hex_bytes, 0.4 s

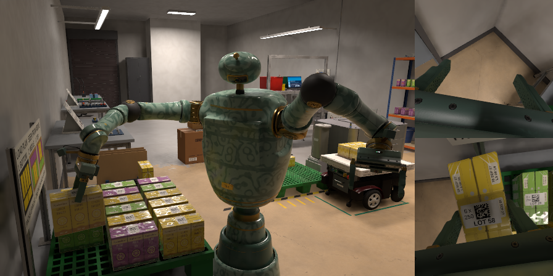R -451 423 997, -30 94 -17, -49 0 87, 75. L 467 324 807, -35 66 -67, -88 0 47, 110. Base. Camera 838, 0 22 98, 100 0 0

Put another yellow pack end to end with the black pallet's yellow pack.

76FC8F6B687F7FD6896E2800800800800800800000800800800
